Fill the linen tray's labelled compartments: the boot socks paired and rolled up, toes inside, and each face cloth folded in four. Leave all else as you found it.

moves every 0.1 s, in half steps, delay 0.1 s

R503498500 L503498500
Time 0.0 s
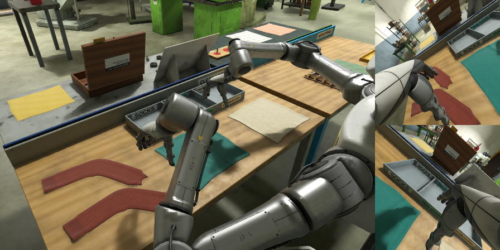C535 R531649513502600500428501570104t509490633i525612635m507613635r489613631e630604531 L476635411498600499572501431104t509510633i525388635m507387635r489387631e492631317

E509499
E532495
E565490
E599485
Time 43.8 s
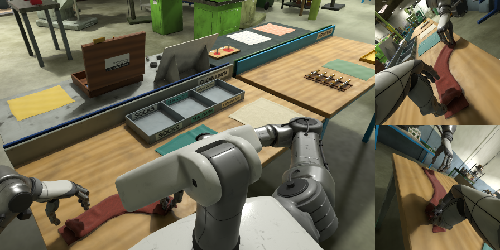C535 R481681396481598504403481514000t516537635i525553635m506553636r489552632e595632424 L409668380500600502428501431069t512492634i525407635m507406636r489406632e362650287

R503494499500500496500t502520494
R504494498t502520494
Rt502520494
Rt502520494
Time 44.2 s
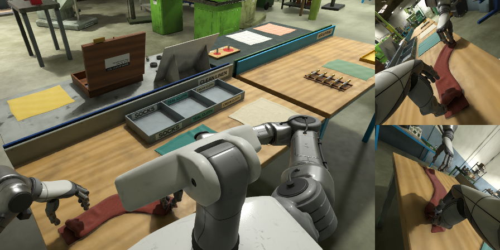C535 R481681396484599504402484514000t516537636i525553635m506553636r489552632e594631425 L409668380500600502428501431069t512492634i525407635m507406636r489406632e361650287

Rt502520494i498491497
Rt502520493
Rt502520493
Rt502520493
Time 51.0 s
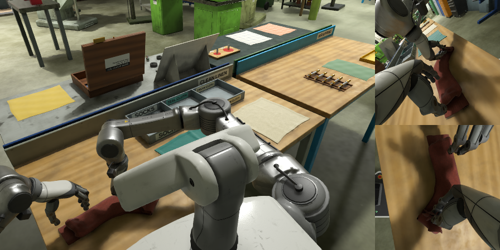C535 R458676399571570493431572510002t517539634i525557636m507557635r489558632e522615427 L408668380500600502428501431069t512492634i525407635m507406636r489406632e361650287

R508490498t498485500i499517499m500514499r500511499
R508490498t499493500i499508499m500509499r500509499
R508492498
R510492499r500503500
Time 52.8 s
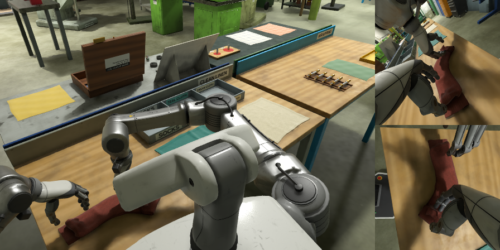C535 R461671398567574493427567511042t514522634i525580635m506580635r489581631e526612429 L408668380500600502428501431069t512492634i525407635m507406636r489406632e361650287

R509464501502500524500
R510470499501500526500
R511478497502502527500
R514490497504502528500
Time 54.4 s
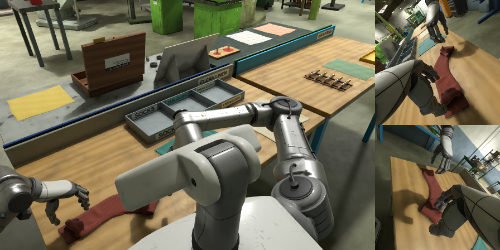C535 R476666397502600501401502514049t513518634i525583635m506583635r489584631e577617432 L409668380500600502428501431069t512492634i525407635m507406636r489406632e362650287

R501500498500500500500
hold
Rt500499500i500501500m500501500r500501500
R502504497t499496500i500504500m500504500r500504500
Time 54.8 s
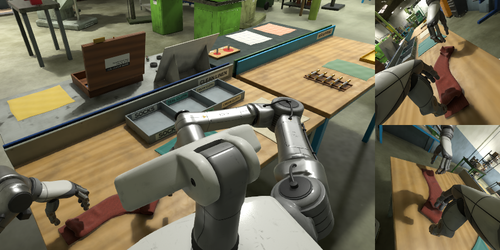C535 R476667397502600501401501514049t513518634i525584635m506583635r489584631e578618431 L409668380500600502428501431069t512492634i525407635m507406636r489406632e362650287

R499510497501502503500
R496516495501502505500
R494520494501502505500
R491522495501502505500
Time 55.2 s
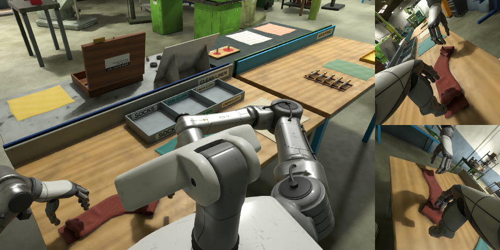C535 R475669396499600502401499515056t513515634i525587635m506587635r489588631e578620431 L409668380500600502428501431069t512492634i525407635m507406636r489406632e361650287

R490524497500504507500
R489524498500504507500
R488524497501502505500
R487524499
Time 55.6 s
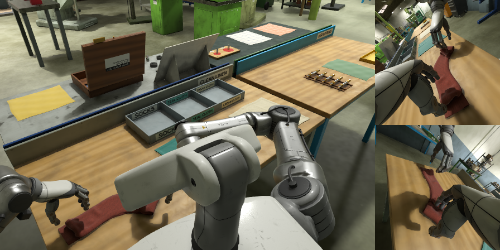C535 R473674396495600502402495517057t513515634i525587635m506587635r489588631e578625431 L409668380500600502428501431069t512492634i525407635m507406636r489406632e361650287

R487524499501500503500
R487520502
R487516502501500503500
R490512501
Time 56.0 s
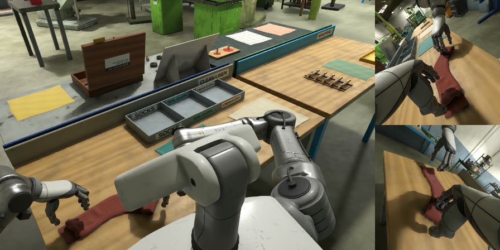C535 R469679396494600502402494517057t513515634i525587635m506587635r489588631e575629431 L409668380500600502428501431069t512492634i525407635m507406636r489406632e361650287

R491510499501500503500
hold
hold
hold
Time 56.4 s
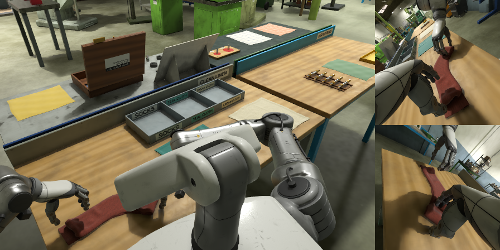C535 R468681396493600503402492517057t513515634i525587635m506587635r489588631e574631431 L409668380500600502428501431069t512492634i525407635m507406636r489406632e362650287

R503498499501500503500t500503500i500498501m500499501r500498500
R505498499500500504500t501506500i500495500m500495500r500495500
R508498498501500505500m500495500r500495500
R508498498501500505500t501505500i500495500m500495500r500495500
R508498498501500505500t501504500i500495500m500495500r500495500
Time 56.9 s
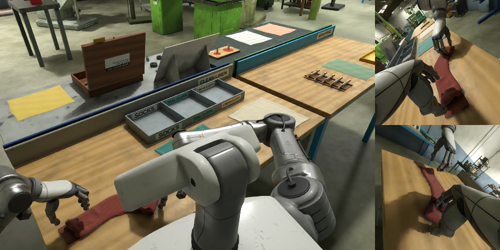C535 R468681396490599503402490517048t513519634i525583635m506583635r489584631e576632430 L409668380500600502428501431069t512492634i525407635m507406636r489406632e361650287

R508498498501500505500t501504500i500495500m500495500r500495500
R508500498501500505500t501504500i500495500m500495500r500495500
R507500497501500505500t501504500i500495500m500495500r500495500
R507498497501500505500t501504500i500495500m500495500r500495500
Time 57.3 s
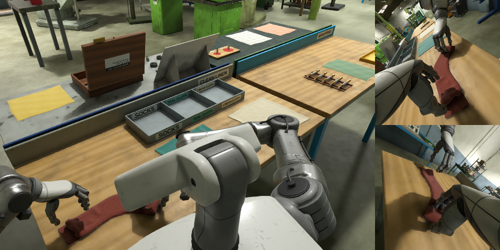C535 R469681396486599504403486517037t514524634i525578635m506577635r489578631e579633429 L409668380500600502428501431069t512492634i525407635m507406636r489406632e361650287

R507498497500500504500t501504500i500495500m500495500r500495500
R508498498499500506500t501504500i500495500m500495500r500495500
R507498500501500505500t501504500i500495500m500495500r500495500
R505498499t501504500i500494500m500495500r500495500
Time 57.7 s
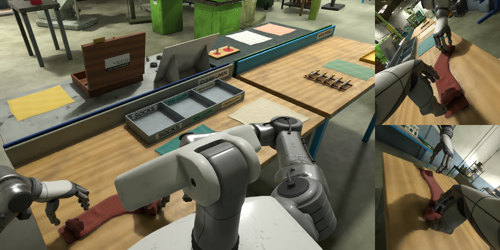C535 R470681396483598504403482517026t515529634i525572636m506571635r489571631e582634428 L409668380500600502428501431069t512492634i525407635m507406636r489406632e362650287

Rt501504500i500494500m500495500r500495500
Rt501504500i499494500m500495500r500495500
Rt501505500i499494500m500495500r500494500
Rt501505500i500494500m500495500r500494500
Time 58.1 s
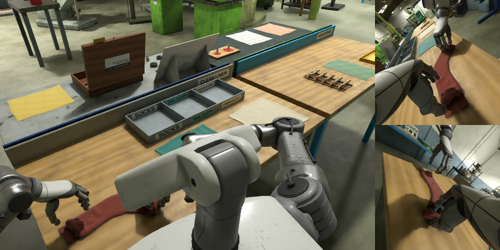C535 R470681396481598505403481517015t516533634i525565636m506565635r489565632e583634428 L409668380500600502428501431069t512492634i525407635m507406636r489406632e361650287

R503498499499500502500t501505500i500493500m500495500r500494500
Rt501505500i500492499m500494500r500494500
Rt501506500i500491499m500494500r500494500
Rt501507499i499492498m500493499r500494499
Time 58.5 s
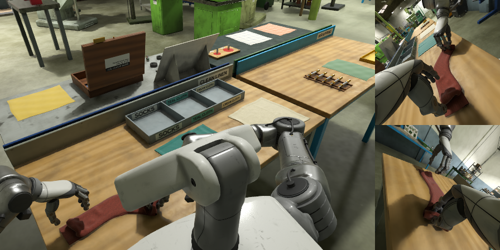C535 R470680396481598504403480517006t516537635i525559637m506559636r489558632e583634428 L409668380500600502428501431069t512492634i525407635m507406636r489406632e361650287

Rt501503499i499493498m500492499
Rt502511497i498493498m500495498
Rt502518495i497491497m499495497
Rt503523493i497490496m499494496r500499500
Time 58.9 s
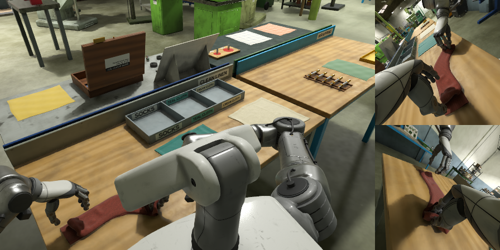C535 R470680396481598504403480517004t516535636i526555636m507555637r489552631e583634428 L409668380500600502428501431069t512492634i525407635m507406636r489406632e361650287

Rt503522493i497489496
Rt503522493
Rt503522493
Rt503522493
R501496498499500497500t503522493
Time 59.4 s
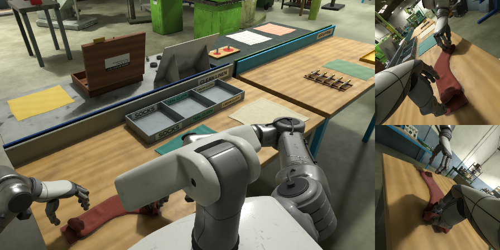C535 R470680396481598504403480517003t516536636i525555636m506556637r489552631e583634428 L409668380500600502428501431069t512492634i525407635m507406636r489406632e362650287

R498490499499500490500t503522493
R496480500498500485500t503522493
R494474499498498480500t503522493
R494472499497498477500t503522493
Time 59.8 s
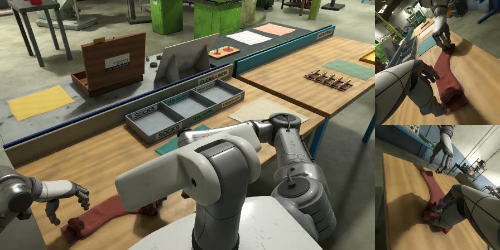C535 R470678396488599503402488517003t516536636i525554636m506556637r489552631e579631430 L409668380500600502428501431069t512492634i525407635m507406636r489406632e362650287

R493474500497498475500t503522493
R492478502498498473500t503522493
R490484501497498470500t503522493
R488488500495498469500t503522493
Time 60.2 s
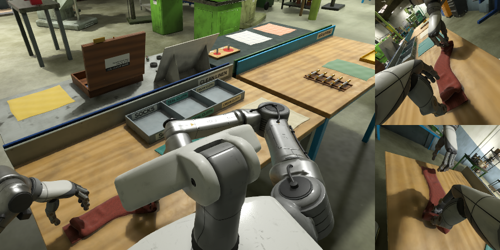C535 R469673396507600501401506516003t516536636i525554636m506556637r489552631e569623433 L409668380500600502428501431069t512492634i525407635m507406636r489406632e362650287

R488490500496498467500t503522493
R488490500498496468500t503522493
R487492499498496468500t503522493
R488494497497498470500t503522493
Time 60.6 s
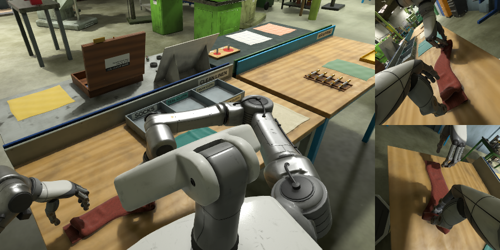C535 R467671397529596498405529513003t516536636i525554636m506556636r489552631e555617434 L409668380500600502428501431069t512492634i525407635m507406636r489406632e362650287

R488496497497498470500t503522493
R488496500498498473500t503522493
R490498501498498476500t503522493
R490498501499498478500t503522493
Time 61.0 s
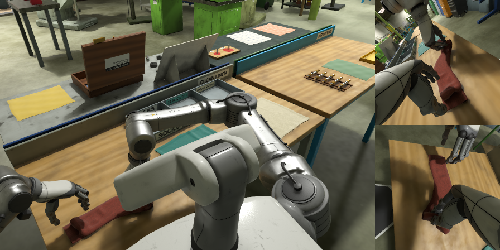C535 R464670397548588496413548511003t516536636i525554636m506556636r489552631e542613433 L408668380500600502428501431069t512492634i525407635m507406636r489406632e361650287

R493500500500498481500t503522493
R494498499498498487500t503522493
Rt503522493
R503498499501500498500t503522493
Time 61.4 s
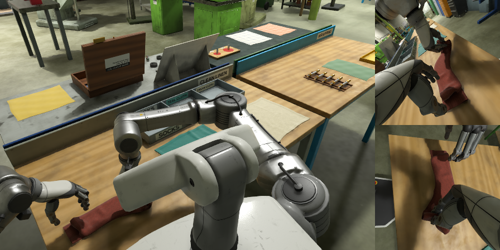C535 R462670397558581496419558509003t516536636i525554636m506556636r489552631e534612431 L408668380500600502428501431069t512492634i525407635m507406636r489406632e361650287

Rt503522493
R503498499500500500500t503522493
Rt503522493
Rt503522493
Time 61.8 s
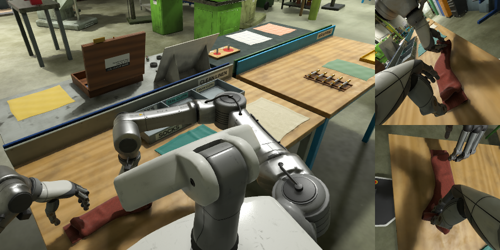C535 R463670397559581496419559509003t516536636i525554636m506556636r489552631e533612431 L409668380500600502428501431069t512492634i525407635m507406636r489406632e362650287

R501500498499500497500t503522493
R501500498500500493500t503522493
R500502500500498493500t503522493
R497502501501498491500t503522493
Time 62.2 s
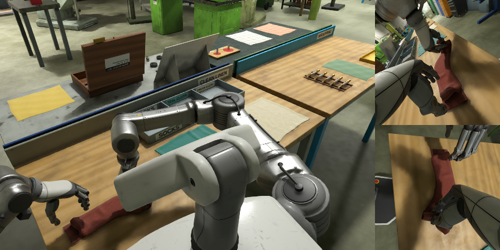C535 R462670397561579496421561509003t516536636i525554636m506556636r489552631e532612431 L409668380500600502428501431069t512492634i525407635m507406636r489406632e361650287

R494504499499498490500t503522493
R492504498499500490500t503522493
R490506497500500488500t503522493
R488508500500498488500t503522493
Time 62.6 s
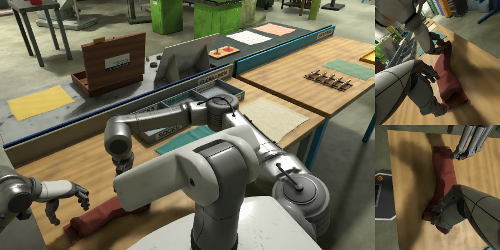C535 R461671397566575496426566508003t516536636i525554636m506556636r489552631e528612429 L409668380500600502428501431069t512492634i525407635m507406636r489406632e362650287

R487510499500498488500t503522493
R484510500500498488500t503522493
R480510498499498490500t503522493
R478510498501498491500t503522493
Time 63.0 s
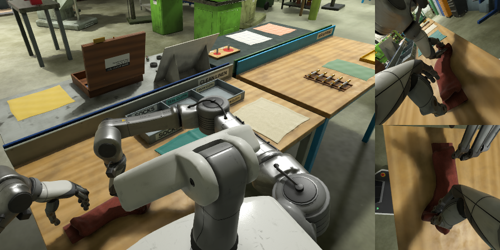C535 R457673397573568496432573506002t516536636i525554636m506556636r489552631e520613427 L409668380500600502428501431069t512492634i525407635m507406636r489406632e361650287

R478512498501496494500t503522493
R479512499501496494500t503522493
R482510499499498495500t503522493
R487506499500498496500t503522493
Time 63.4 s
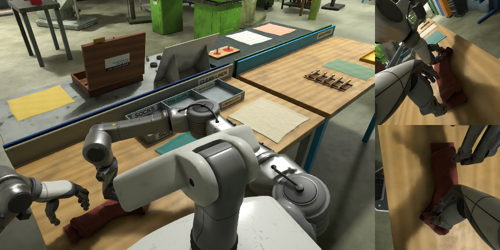C535 R452676397577564498436577505002t516536636i525554636m506556636r489552631e513614423 L409668380500600502428501431069t512492634i525407635m507406636r489406632e361650287

R494504499t503522493
Rt503522493
Rt503522493
R504498498t503522493
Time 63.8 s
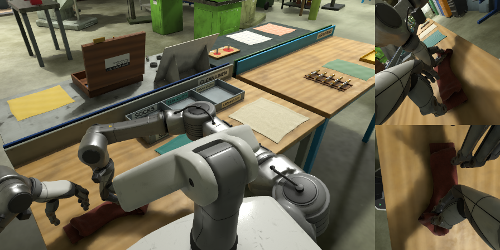C535 R451677397578563499437578505002t516536636i525554636m506556636r489552631e510615421 L409668380500600502428501431069t512492634i525407635m507406636r489406632e361650287

R501496498t502519494i498492497m500496497r500501500
R501494498t501509497i500505501m500505499r500509501
R501492498t499495498i500515501m500511499r500517501
R501492498t498489499i501519500m500517500r500519500
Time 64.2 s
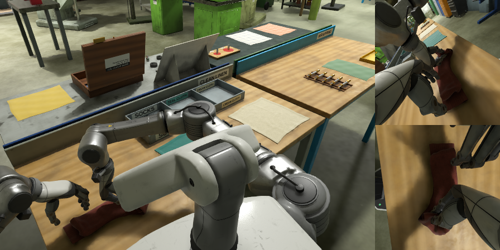C535 R450676397578563499437577505004t516538635i525556636m506559636r489557632e510615421 L409668380500600502428501431069t512492634i525407635m507406636r489406632e362650287

Rt498486500i499519499m500515500r500512499
R503494499t499492500i500511499r500509499
R503492499t500498500i499504499m500503500r500505500
R503490499i500499499
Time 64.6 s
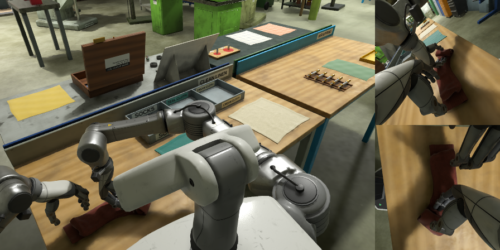C535 R450675397578563499437577505035t514525634i525577636m506576635r489574631e510614421 L409668380500600502428501431069t512492634i525407635m507406636r489406632e361650287

Ri500499500
hold
hold
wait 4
R501478498499502506500t500498500i500503500m500502500r500503500
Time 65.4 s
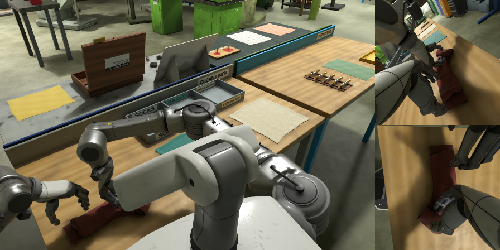C535 R450674397578563499437577505034t514526634i525576636m506576635r489576631e510614421 L409668380500600502428501431069t512492634i525407635m507406636r489406632e361650287

R499456497500504512500t499494500i500506500m500506500r500506500
R498444499501504517500t499491500i500509500m500509500r500509500
R501448498500504519500t498489500i500510500m500511500r500510500
R508458502501504522500m500507500
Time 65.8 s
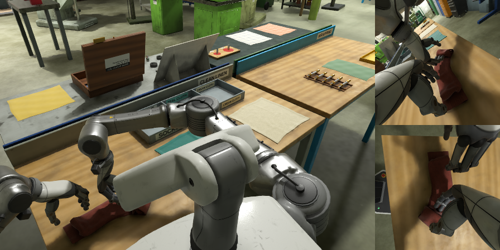C535 R450668397573569497432573506045t514520634i525582636m506582635r489582631e513610423 L409668380500600502428501431069t512492634i525407635m507406636r489406632e361650287

R515466507501504522500
R525470513502506524500
R534472518503506525500
R546476525502506527500
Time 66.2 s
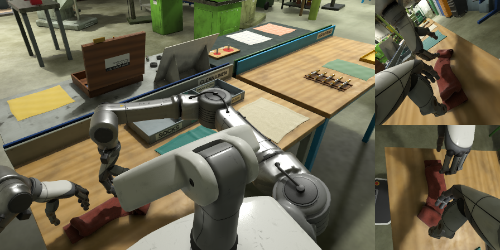C535 R451661398561579496421561509059t512513634i525588636m507588635r488589631e523606427 L408668380500600502428501431069t512492634i525407635m507406636r489406632e362650287

R551478531501506529500
R560482536501506529500
R563486538504506528500
R565492539504506528500
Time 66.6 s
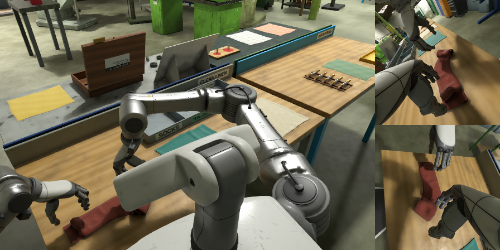C535 R461657404543590496411543514060t512513634i525588636m507588635r488589631e543606433 L409668380500600502428501431069t512492634i525407635m507406636r489406632e362650287

R564496536502506527500
R567498536502506524500
R567496536503506523500
R566498537504504521500
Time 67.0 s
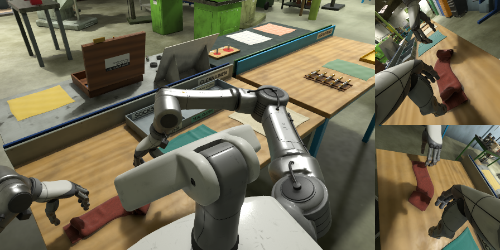C535 R473656412524597497405524519060t512513634i525588636m507588635r488589631e568609433 L409668380500600502428501431069t512492634i525407635m507406636r489406632e362650286

R566500537505504519500
R565502535503504518500
R563504531502504515500
R556506527502504513500
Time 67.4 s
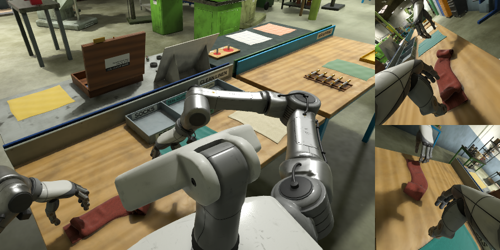C535 R486656420510600500403510522060t512513634i525588636m507588635r488589631e591611428 L409668380500600502428501431069t512492634i525407635m507406636r489406632e362650286

R547506523503504511500
R528504512500502507500
hold
hold
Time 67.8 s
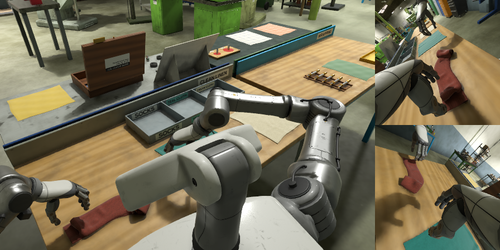C535 R495658424502600501403501525060t512513634i525588636m507588635r488589631e605613422 L409668380500600502428501431069t512492634i525407635m507406636r489406632e362650287

hold
R501498498
hold
L509498501500502500500t501496500i500504500m500504500r500503500
L524496507501508498500t500495500i500503500m500501499r500505500
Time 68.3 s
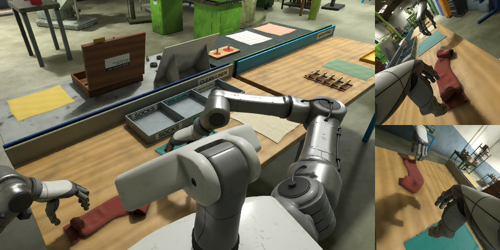C535 R495658424502600501403502525060t512513634i525588636m507588635r488589631e605613421 L409668380500600502428501431069t512492634i525407635m507406636r489406632e362650287

L536496514502512497500t501485499i499508500m500504499
L541494518502514497500t500498500i500502500m500502500r500501500
L545494518502514497500t500493500i500505500m500504500r500500499
L550494518502516497500t499505500i500498500m500501500
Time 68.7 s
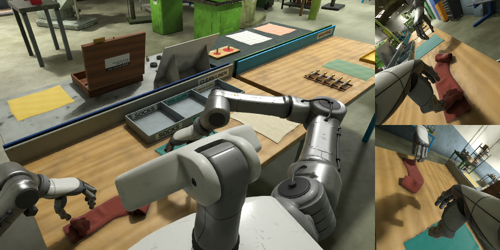C535 R495658425502600501403502525060t512513634i525588636m507588635r488589631e605613421 L415668383502600503423503436053t513482633i524413635m507410635r489411632e362651292

L553496520503518495500t499504500i500498500
L555496521501520494500
L555494521501522494500r500500501
L555494521503524495500e521518559
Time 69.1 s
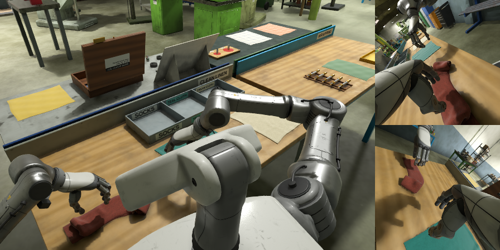C535 R495658424502600501403502525060t512513634i525588636m507588635r488589631e605613421 L425667387505600503416506446058t513486634i525412635m507411635r489410631e365654303

L553494520504524493500
L551496519504524493500
L549496520504524493500
L547498519504524493500
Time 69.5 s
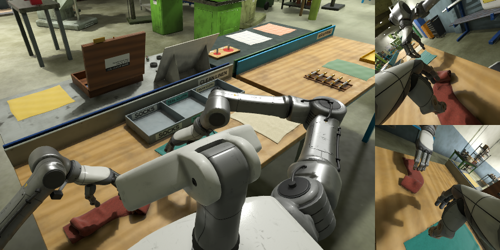C535 R495658425502600501403502525060t512513634i525588636m507588635r488589631e605613421 L437666392510599504408511462059t512487634i525412635m507411635r489410632e369656314

L544498517504524493500
L538500514503526495500
L531500511503526495500
L526500507502524492500
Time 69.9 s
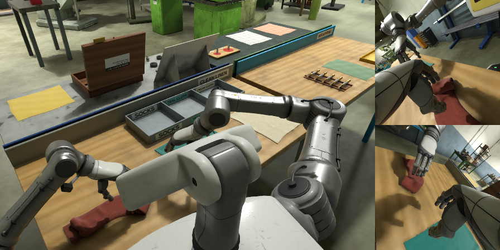C535 R496658425502600501403502525060t512513634i525588636m507588635r488589631e605613421 L446666396515599504403515479059t512487634i525411635m507411635r489410632e373658324

L523500504502522492500
L517500503503518495500
L513506501502514497500
L511514502499508497500
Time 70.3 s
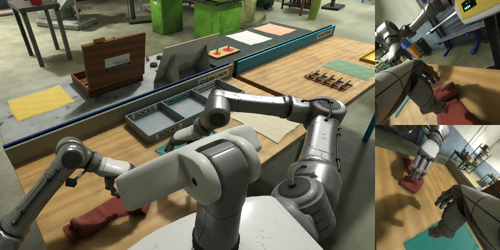C535 R496658425502600501403502525060t512513634i525588636m507588635r488589631e605613421 L451666397520598503402520495059t512487634i525411635m507411635r489410632e377659329

L509522501499506497500
L507526500501504498500
L508528498501504498500
L507528497501504498500
